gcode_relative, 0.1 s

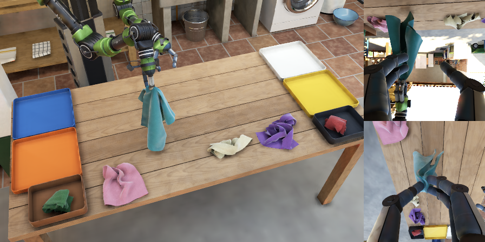R 680 -46 414, 0 0 -100, -94 34 0, 4, tips 0 -9 145, 12 12 147, -12 12 147. L 517 156 317, 80 -37 -47, 46 89 8, 59, tips 0 39 145, 12 -38 147, -12 -37 146. Base. Camera 1622 -606 1393, -53 41 -74, 62 79 0

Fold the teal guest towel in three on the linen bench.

T1 G91 G1 X0.0 Y0.0 Z0.0 A0.0 B0.0 C0.0 S0.0
T2 G91 G1 X0.0 Y0.0 Z0.0 A0.0 B0.0 C0.0 S59.4
